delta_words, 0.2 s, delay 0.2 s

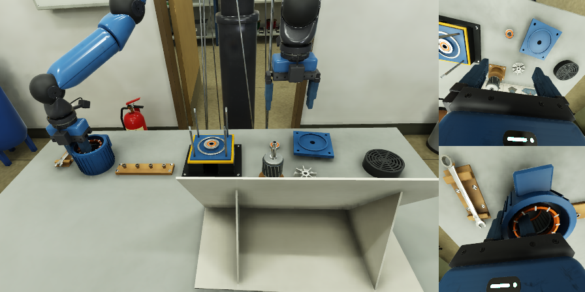R -446 490 591, 0 100 0, 100 0 -6, 30. L 158 341 585, 0 100 0, 100 0 -5, 94. Camera 525, -4 63 78, 100 6 0

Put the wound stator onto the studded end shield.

R left 1 up 3 tipaway 0 close 30 L left 1
